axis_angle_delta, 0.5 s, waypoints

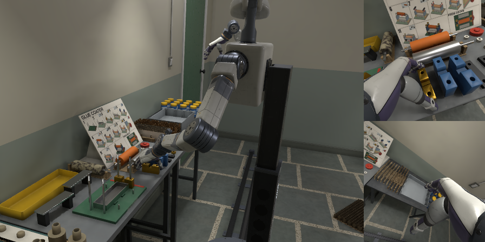R 340 -423 516, 0 0 -100, 100 0 0, 96, tips 15 -12 123, 21 106 124, 4 106 125, -13 107 122, -28 104 102. L 420 233 37, 6 -42 -91, -99 -14 0, 95, tips 15 8 124, 21 -103 125, 4 -101 125, -12 -104 122, -27 -101 104. Base. Camera -241 1412 701, 37 -88 -30, -91 -40 4

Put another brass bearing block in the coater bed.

right position: 0.0 0.0 0.0
left position: 0.1 0.0 0.0; rotation: -0.23 0.68 -0.70 0.2; gripper: 7.0; thumb: 0.0 -0.9 0.0; index: 0.0 1.1 0.0; middle: 0.0 0.5 0.0; ring: 0.0 0.7 0.0; little: 0.0 0.4 0.2
base: 0.0 0.0 0.0
